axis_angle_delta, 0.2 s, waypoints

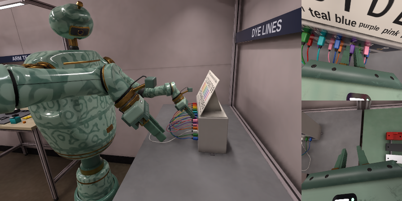R 444 -231 306, 59 17 -79, 26 -97 -1, 30. L 539 273 157, 61 1 -79, 0 -100 -1, 13. Base. Camera 531 -637 528, -25 93 -28, 97 23 -8

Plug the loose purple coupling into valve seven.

right position: 0.1 0.0 -0.1; rotation: -0.04 0.99 0.16 0.1
left position: 0.8 0.0 0.1; rotation: -0.15 -0.99 -0.06 0.5; gripper: 0.0
